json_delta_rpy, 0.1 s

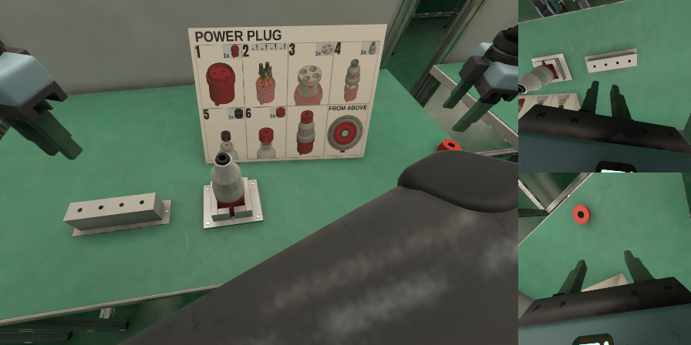R 310 -591 147, 0 0 -100, -75 66 0, 69. L 490 110 231, 0 0 -100, 67 74 0, 22. Camera 177 -35 455, 52 -28 -81, -48 -88 0

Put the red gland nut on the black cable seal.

{"right": {"position": {"x": -4.4, "y": -16.8, "z": -4.4}, "rotation": {"roll": 0.1, "pitch": 0.1, "yaw": 2.6}}}
